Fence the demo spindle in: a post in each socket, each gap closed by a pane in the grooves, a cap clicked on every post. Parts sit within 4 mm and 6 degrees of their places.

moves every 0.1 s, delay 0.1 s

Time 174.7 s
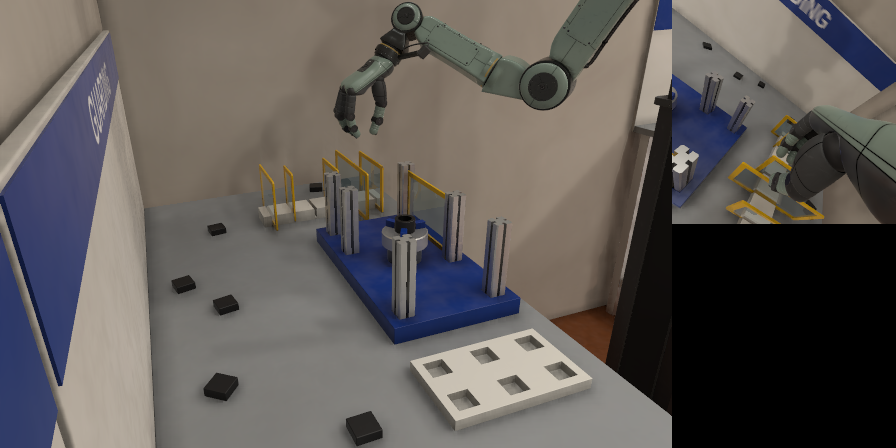C524 R510574564501600500406501466027t520533649i527579650m505579650r484580646e605544536

R485524525
R490530518
R494532510
R497527504
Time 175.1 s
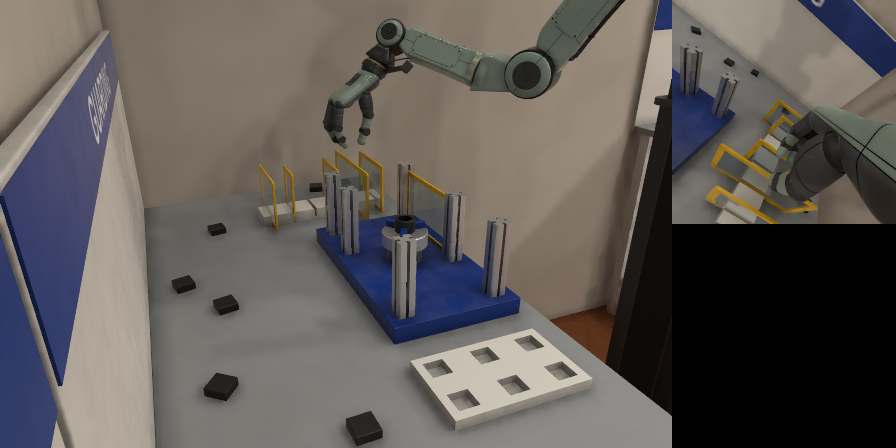C524 R505585572501600500406501466027t520533649i527579650m505579650r484580646e602541540

R500520500
R501515499
R501513499
R500513499
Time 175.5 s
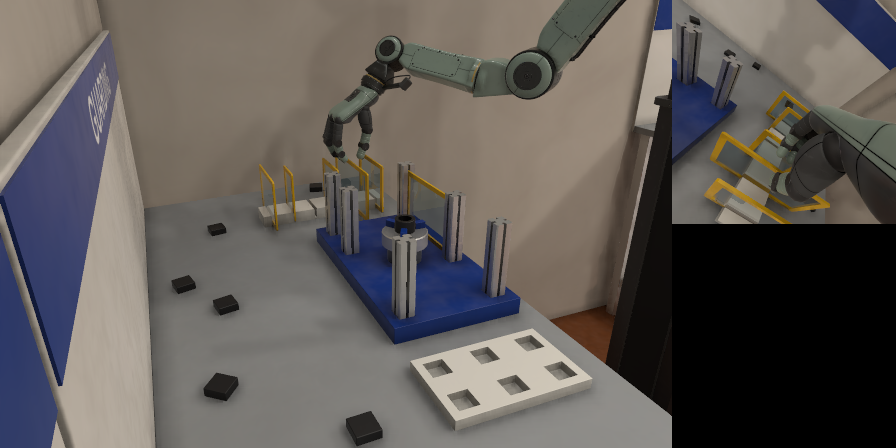C524 R505593573501600500406501466027t520533649i527579650m505579650r484580646e602542540

R500513499
R500512500
R500509500
R500506500
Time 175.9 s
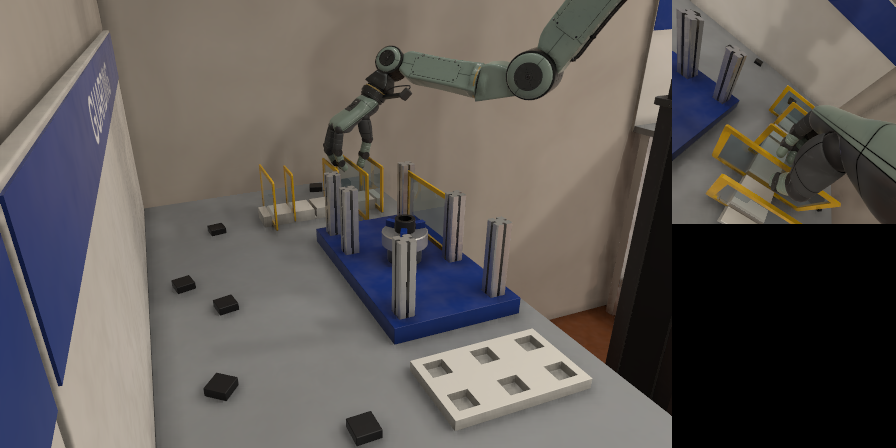C524 R505599573501600500406501466027t520533649i527579650m505579650r484580646e603542539

R500504500
R500502500
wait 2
Rt500505500i500496500m501497500r500496500
Rt500507500i500494500m501495500r500495500
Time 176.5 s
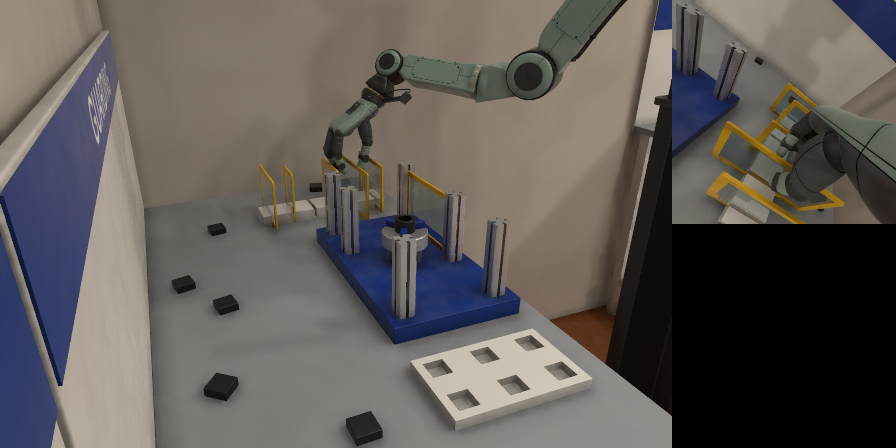C524 R505600573500600501406501466027t520533649i527579650m505579650r484580646e603542539

Ri500494500r500495500
Rt499506500i500494500m500495500r500495500
Rt499505500i500494500m500495500r500495500
Rt500505500i500494500r500495500
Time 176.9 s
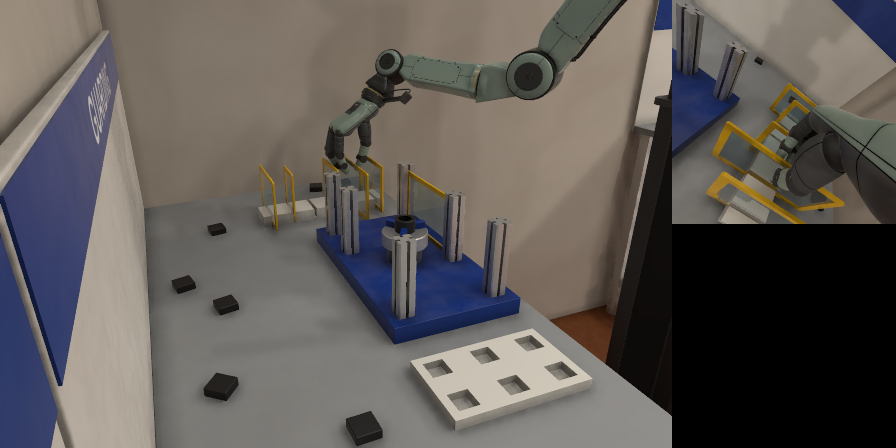C524 R505600573500600501406501466012t520541649i527571650m506573650r484573646e603542539

Rt500505499i500493499m500495500r500494500
Rt500505499i500493499m500495500r500494500
Rt500503500i500497500m500495500r500494500
Rt500499500i500499500m500495500r500495500
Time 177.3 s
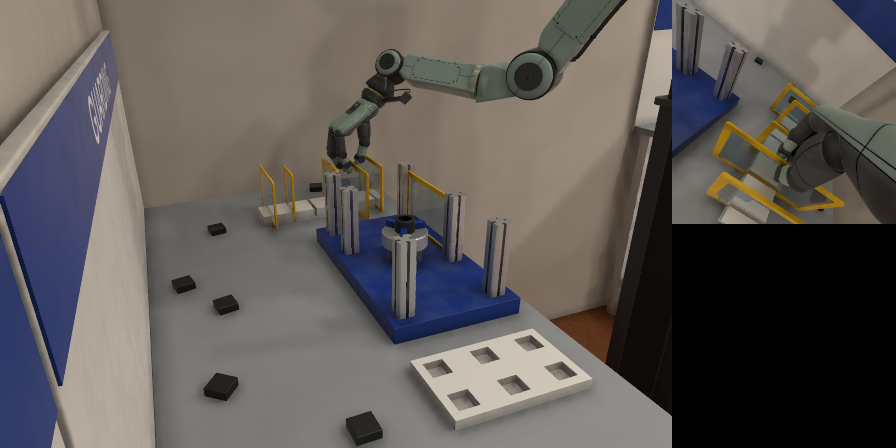C524 R505600573500600501406501466002t519545649i527565650m506567650r484566646e603542539

Rt500501499i500498499m499500500
Rt501507497i500495498m500500499r500498499
Rt501513496i500493498m500500499r500498499
Rt501515495i500492497m500498498
